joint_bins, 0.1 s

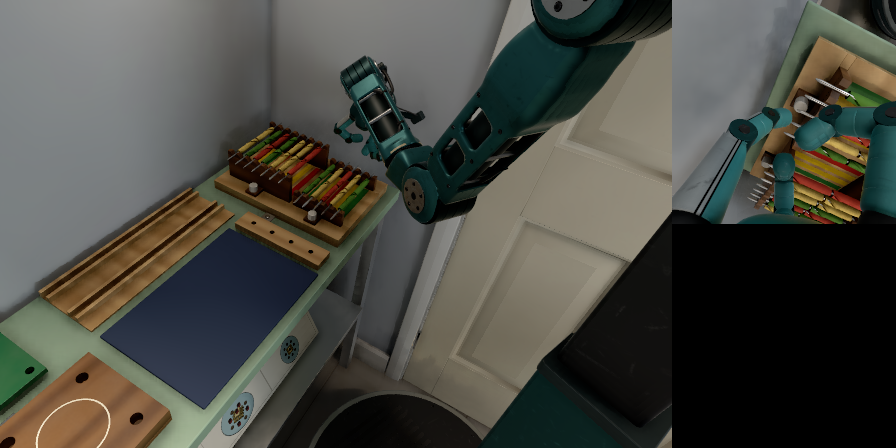R joints 12 15 95 -41 -79 -117, 509 -174 89, 18 -13 -98, -24 95 -17, 10, tips 0 0 152, 17 10 112, -17 10 113. Torso joints 717. Base. Camera -108 453 653, 54 -50 -67, -60 -79 10

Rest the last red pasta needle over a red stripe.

129 128 129 133 126 151 17 128 128 128 128 128 128 128 128 128 128 128 128 128
